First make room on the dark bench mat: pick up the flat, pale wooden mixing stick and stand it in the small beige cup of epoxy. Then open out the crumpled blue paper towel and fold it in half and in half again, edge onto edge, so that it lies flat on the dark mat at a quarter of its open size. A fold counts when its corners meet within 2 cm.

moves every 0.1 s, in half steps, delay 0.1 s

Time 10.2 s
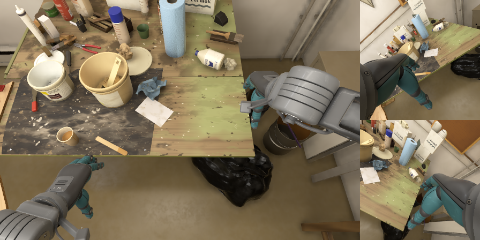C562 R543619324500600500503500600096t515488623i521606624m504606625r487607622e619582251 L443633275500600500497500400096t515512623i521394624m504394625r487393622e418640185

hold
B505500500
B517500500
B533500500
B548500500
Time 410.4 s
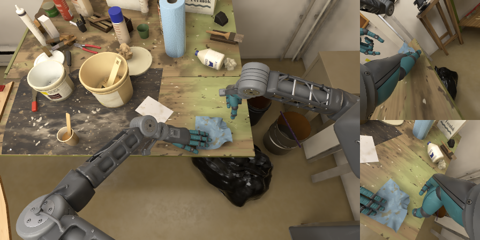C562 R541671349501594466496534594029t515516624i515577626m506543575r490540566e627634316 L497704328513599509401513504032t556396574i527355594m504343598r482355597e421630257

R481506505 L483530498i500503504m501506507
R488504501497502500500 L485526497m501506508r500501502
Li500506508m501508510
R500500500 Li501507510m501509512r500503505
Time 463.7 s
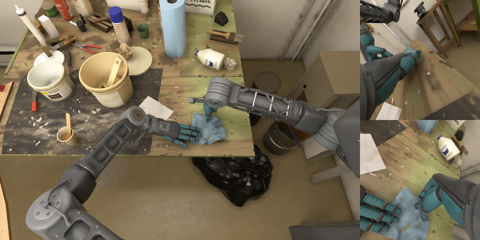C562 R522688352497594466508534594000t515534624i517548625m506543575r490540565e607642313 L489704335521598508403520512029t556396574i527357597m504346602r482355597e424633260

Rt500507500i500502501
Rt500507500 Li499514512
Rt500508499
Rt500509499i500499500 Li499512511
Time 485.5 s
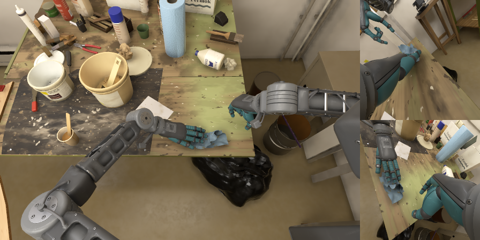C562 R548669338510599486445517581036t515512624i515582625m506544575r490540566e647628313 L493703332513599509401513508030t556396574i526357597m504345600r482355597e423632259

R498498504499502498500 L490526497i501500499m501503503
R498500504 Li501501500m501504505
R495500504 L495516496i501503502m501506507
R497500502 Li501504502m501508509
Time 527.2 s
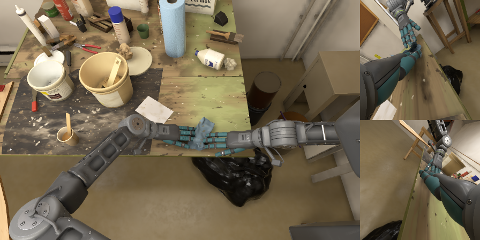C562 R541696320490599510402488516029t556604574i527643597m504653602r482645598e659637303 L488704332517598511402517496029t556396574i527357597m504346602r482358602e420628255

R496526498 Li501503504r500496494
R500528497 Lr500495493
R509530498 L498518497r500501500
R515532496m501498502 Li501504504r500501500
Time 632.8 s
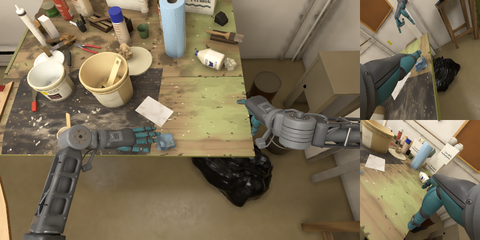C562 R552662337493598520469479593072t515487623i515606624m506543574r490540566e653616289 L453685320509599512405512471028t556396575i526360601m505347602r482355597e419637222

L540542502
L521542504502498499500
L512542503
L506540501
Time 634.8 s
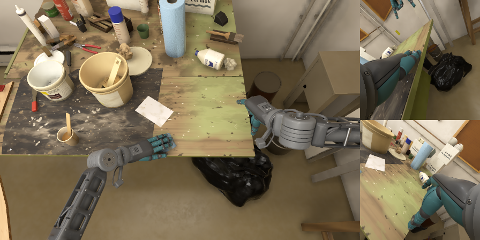C562 R552662337493598520469479593072t515487623i515606624m506543574r490540566e653617289 L463704317509598516415516450031t556396575i528356594m506345599r483355598e419641215

L521514478492460506500i500504505m497512513
L524516479492460506500i499505506m497512513
L525516480492460506500i499505507m497512513r499502502
L525516480492460506500m497512512
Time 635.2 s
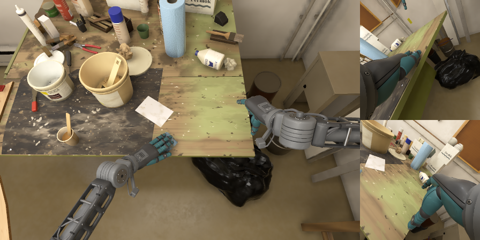C562 R552662337493598520469479593072t515487623i515606624m506543574r490540566e653617289 L468704314505598518431517429029t556396575i527358596m506346601r483356599e416636209

L526516482491458507500i500503505m497512512r500501501
L527518486489458506500i500502503
L527518489489458506500m498512511r500500499
L523516490491464505500r500499499
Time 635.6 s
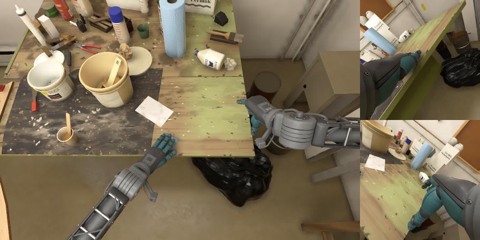C562 R552662337493598520469479593072t515487623i515606624m506543574r490540566e653617289 L474704311501598519452517414029t556396575i526357598m504346602r482357600e416637207

L517516492489470506500r500499498
L507516492488480504500i501502502r500499499
Lr500499499
Lm499511511
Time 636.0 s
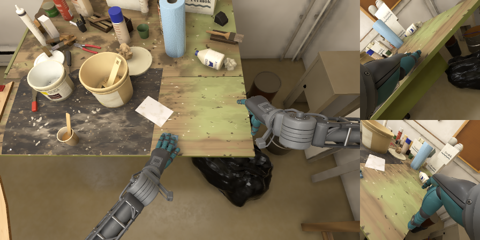C562 R552662337493598520469479593072t515487623i515606624m506543574r490540566e653617289 L478704311497598519469517406029t556396575i527357598m503347602r482356598e420645206

Li500502502
L496516495
Li500502502
Lm499512512
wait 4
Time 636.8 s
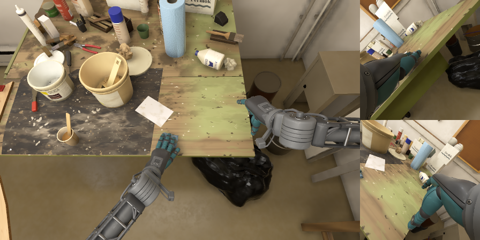C562 R552662337493598520469479593072t515487623i515606624m506543574r490540566e653617289 L478704311497598519470517406029t556396575i527357597m504346601r482355598e420645206

hold
Li500502501m499513512
hold
Li500501501
Li500501502
Lm499512513
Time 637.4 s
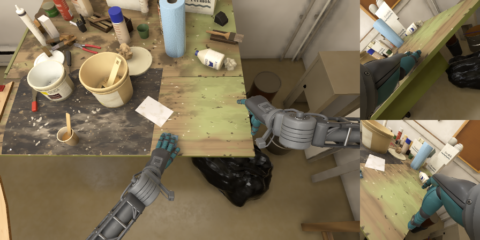C562 R552662337493598520469479593072t515487623i515606624m506543574r490540566e653617289 L478704311497598519470517406029t556396575i527357597m504347601r482355598e420645206

hold
Li500501501m499513513
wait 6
Li500500501m499514512
hold
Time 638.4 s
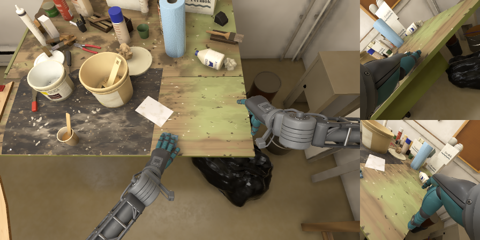C562 R552662337493598520469479593072t515487623i515606624m506543574r490540566e653617289 L478704311497598519470517406029t556396575i527357597m504346602r482355598e420645206

hold
Lm500514513
hold
Li500501500
Lm500514514
Li500500499
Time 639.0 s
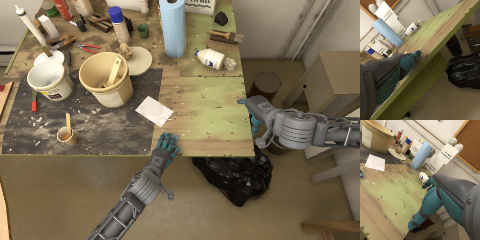C562 R552662337493598520469479593072t515487623i515606624m506543574r490540566e653617289 L478704311497598519470517406029t556396575i527357598m504347602r482355598e420645206

Li500501500
hold
Li499501499
Li499501499
Li499501498m500513513
Li500500497
Li500497493m500513513
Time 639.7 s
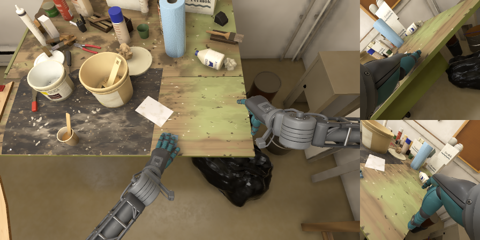C562 R552662337493598520469479593072t515487623i515606624m506543574r490540566e653617289 L478704311497598519470517406029t556396575i526357597m504346602r482355598e420645206

L498516494490498503500i501498495
Li500500501
hold
Lm500515514
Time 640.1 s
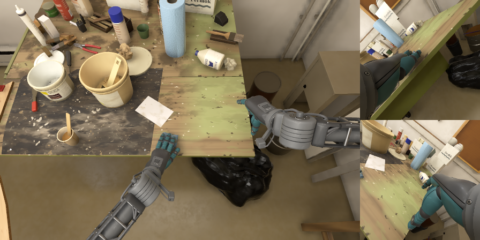C562 R552662337493598520469479593072t515487623i515606624m506543574r490540566e653617289 L478704311496598519470517406030t556396575i527356595m504346601r482355598e420645206

Li500502504
Li500501503
Li500500501
hold
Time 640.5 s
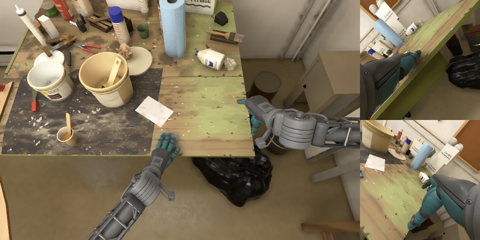C562 R552662337493598520469479593072t515487623i515606624m506543574r490540566e653617289 L478704311496598519470517406029t556396575i526357597m504347602r482355598e420645206

hold
hold
Li501500500
hold
Lm501515513
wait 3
L491516495
L483514498
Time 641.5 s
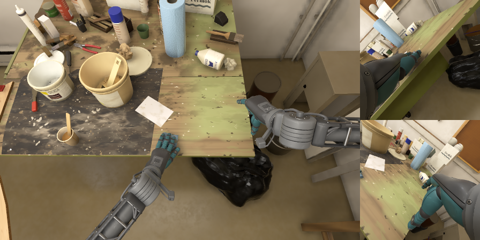C562 R552662337493598520469479593072t515487623i515606624m506543574r490540566e653617289 L478704311496598519470517406030t556396575i527356597m504347601r482355598e420645206

L474514500m500515514
L470514503i499500500m498515514
L467514503m497515514
L470514503m496515514
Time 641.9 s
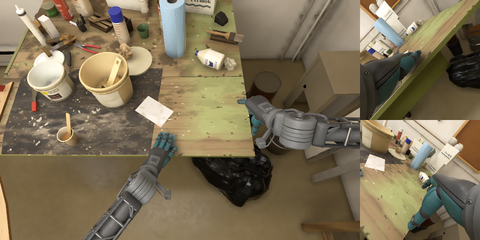C562 R552662337493598520469479593072t515487623i515606624m506543574r490540566e653617289 L474704312496598519469517406030t556396575i527356597m507347601r482355598e419643206

L468514502m495515514
L470514501
L470512498m495515515
L472512497
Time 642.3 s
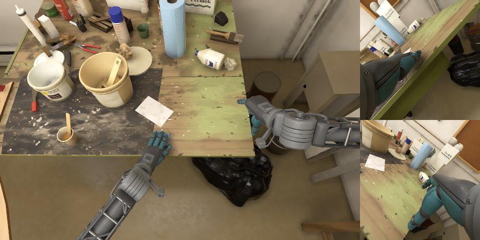C562 R552662337493598520469479593072t515487623i515606624m506543574r490540566e653617289 L469704314496598519469517406030t556396575i526356597m506347601r482355598e418640206

L470512498
L466512499m494515515
L468512497m495515515
L472512497m495515514r501500500
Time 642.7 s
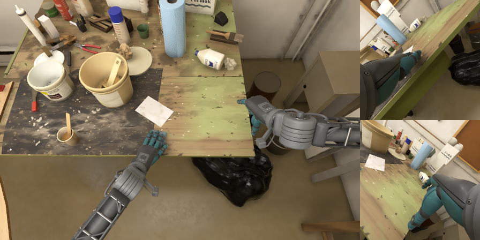C562 R552662337493598520469479593072t515487623i515606624m506543574r490540566e653617289 L465703314496598518469516406030t556396575i526356597m505347602r482355598e417638205

L475512497
L478512497m495515514
Lm494514512
Lm494515512
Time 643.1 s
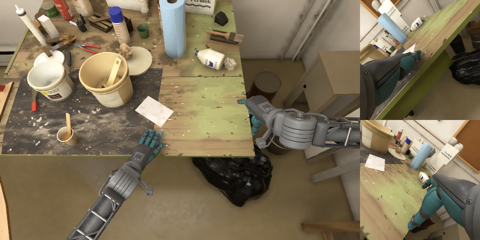C562 R552662337493598520469479593072t515487623i515606624m506543574r490540566e653617289 L461703315496598519469517407030t556396575i526356597m506347603r482355597e416636205

Lm494515513
L492514493m495515513
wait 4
Lm496515514
hold
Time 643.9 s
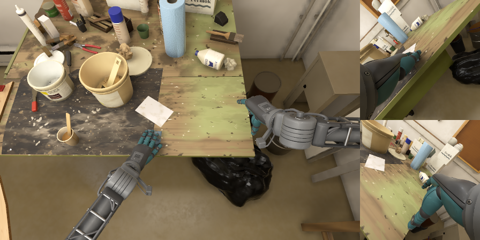C562 R552662337493598520469479593072t515487623i515606624m506543574r490540566e653617289 L461703315496598518469516406030t556396575i526356597m504346601r483355597e416636205

hold
Lm496515514
hold
hold
Lm496515515
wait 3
Lm497516514
hold
hold
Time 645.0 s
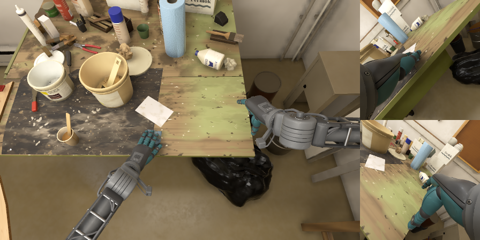C562 R552662337493598520469479593072t515487623i515606624m506543574r490540566e653617289 L461703315496598519469517406030t556396575i526356597m504346602r483355597e416635205

hold
hold
hold
hold
hold
hold
Lm496515514
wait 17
Lm496516515
hold
hold
hold
hold
hold
hold
hold
hold
hold
hold
L487514493
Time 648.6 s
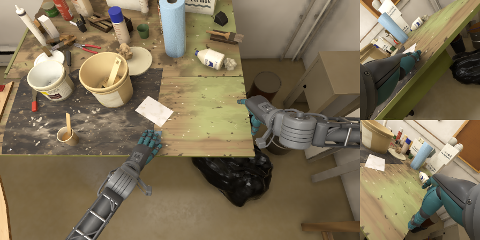C562 R552662337493598520469479593072t515487623i515606624m506543574r490540566e653617289 L461703315496598519469517406030t556396575i526356597m504347602r483355597e416635205

L478514494
L466514496
L461514495m498516514
L459514494
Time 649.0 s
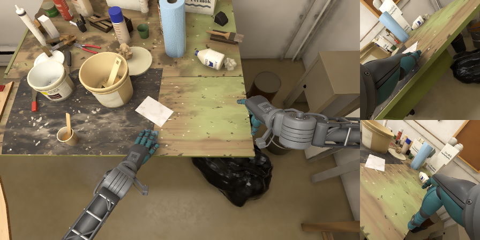C562 R552662337493598520469479593072t515487623i515606624m506543574r490540566e653617289 L457703315496598519469517406030t556396575i526356597m503347602r483355597e415634205

L458514492
L457516493
L457516493m499515513
L459516494
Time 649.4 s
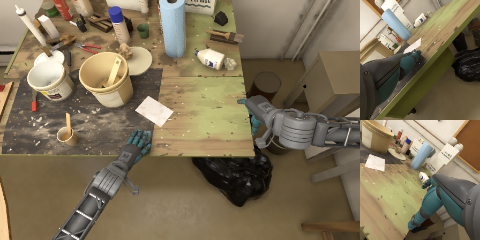C562 R552662337493598520469479593072t515487623i515606624m506543574r490540566e653617289 L450703316496598519469517406029t556396575i526356597m503347602r483355597e414630204

L458514492
L458514492
L457514493m498515514
L461514495
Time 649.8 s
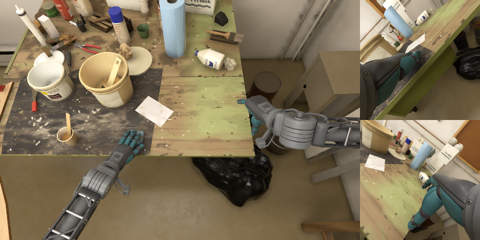C562 R552662337493598520469479593072t515487623i515606624m506543574r490540566e653617289 L441703316496598519470517406029t556396575i526356597m504347602r483355597e413626204

L465514494m498514514
L477514493
L485514491
hold
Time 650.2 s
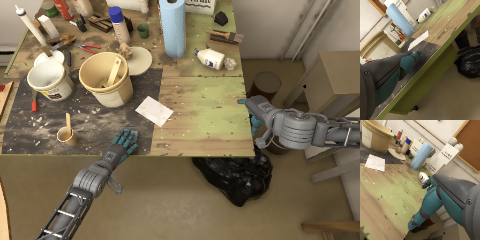C562 R552662337493598520469479593072t515487623i515606624m506543574r490540566e653617289 L437703316496598519470517406030t556396575i526356597m504346602r483355597e413625204

L495514494m499515514
hold
hold
Lm498515513
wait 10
Lm497514514
hold
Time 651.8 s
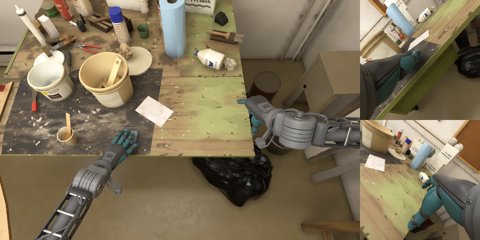C562 R552662337493598520469479593072t515487623i515606624m506543574r490540566e653617289 L437703316496598519470516406030t556396575i526356597m505347602r483355597e413625204

hold
L497514492
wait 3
Lm498515513
hold
hold
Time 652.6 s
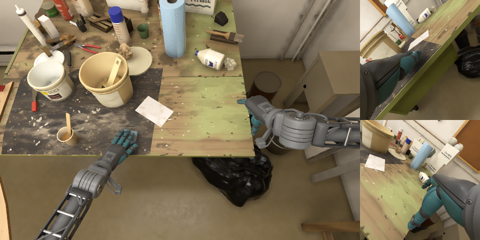C562 R552662337493598520469479593072t515487623i515606624m506543574r490540566e653617289 L437703316496598519470517406030t556396575i526356597m504347602r483355597e413625204

L498506494
L499498498
L500488503
L502482506m499512511
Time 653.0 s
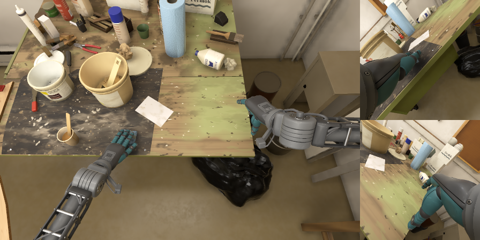C562 R552662337493598520469479593072t515487623i515606624m506543574r490540566e653617289 L437701317496598517470515406027t556396575i526356597m503351606r483355597e413625204

L504476505493496501500m499509508
L506472501496494501500m500505505
L508476501500490500500m501501501
L512484506504488499500m501495496
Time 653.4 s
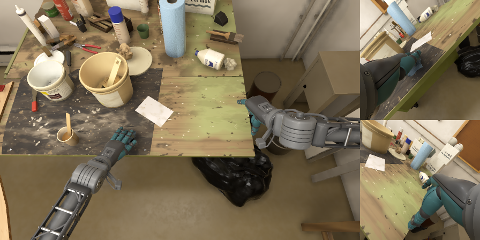C562 R552662337493598520469479593072t515487623i515606624m506543574r490540566e653617289 L437697317495599515474513404023t556396575i526356597m503359614r483355597e412623204

L517500512510486497500m501489490
L519510515516486498500m501490491
L519520511516488498500m501493493
L513522507513490497500e506526498
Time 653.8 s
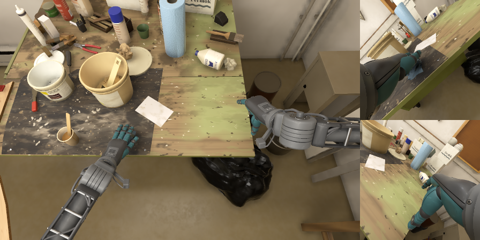C562 R552662337493598520469479593072t515487623i515606624m506543574r490540566e653617289 L441697320495597522482521404029t556396575i526356597m504348604r483355597e413626204

L506528505510494497500
L502528503509496498500
L502530499506498501500
L502528496
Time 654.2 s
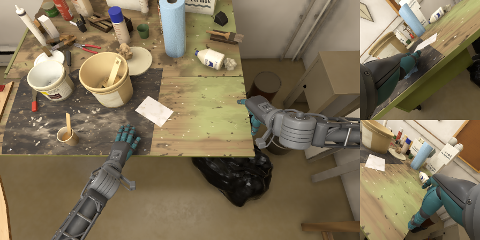C562 R552662337493598520469479593072t515487623i515606624m506543574r490540566e653617289 L442703321495596529487528405030t556396575i526356597m504347602r483355597e415632203

L499528493503500500500
L499528488
L497528487
L499530486i500502502
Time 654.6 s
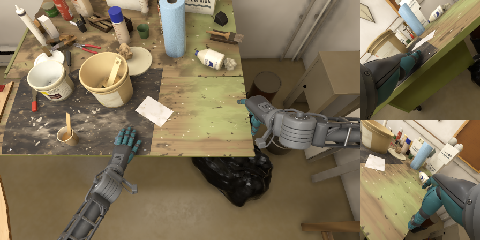C562 R552662337493598520469479593072t515487623i515606624m506543574r490540566e653617289 L442707320495595531487530406031t556396575i526355595m504346601r483355597e415635202

L499528486i501503504
L501528484i501504505
Li501505506m500504505
Li501507508m500505506r499503503
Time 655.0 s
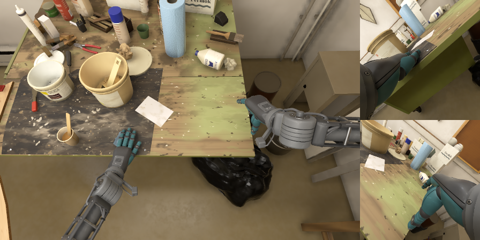C562 R552662338493598520469479593072t515487623i515606624m506543574r490540566e653617289 L442709319496594533487532406032t555395573i526353592m504343597r483353595e416637200

Li501506507m501506506
Li501507508m501506507r499503504
Lt500502503m501506507
Li501507508m501505506r500504504
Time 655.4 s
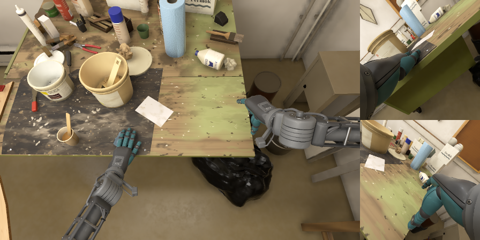C562 R552662338493598520469479593072t515487623i515606624m506543574r490540566e653617289 L442709319496594534487533407031t555395573i526353592m504344598r482354596e416638200

Li502507509m501507507r500503504
Lt499501503i502508509m501507508r500504504
Li502509510
Lt499501503r499504504
Lt500502503i501510511m500507508
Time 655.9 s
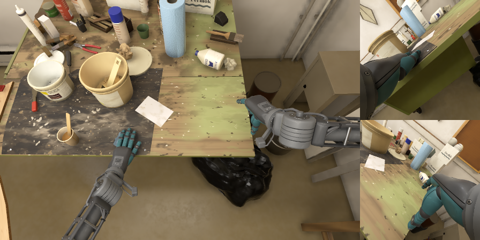C562 R552662338493598520469479593072t515487623i515606624m506543574r490540566e653617289 L442709320496594534487534407031t555396574i527354594m505345600r483355597e416638200

Li501510511m500508509
Lt501502503i501511511
Lm500508509
Li501511511
Lm500508508
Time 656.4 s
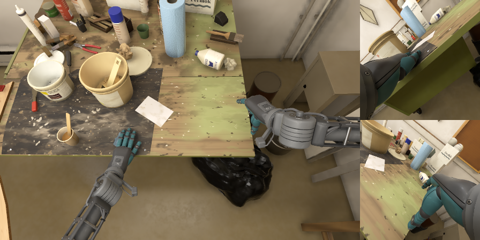C562 R552662338493598520469479593072t515487623i515606624m506543574r490540566e653617289 L442708320496594535487534407030t555396575i527356596m504346601r482356598e417638200

R502502496 Lt502502502
Li501511511r499501502
Lt503502502m500508508
Lr499501501
Lm500508509r500500499
Li501512512r499500500
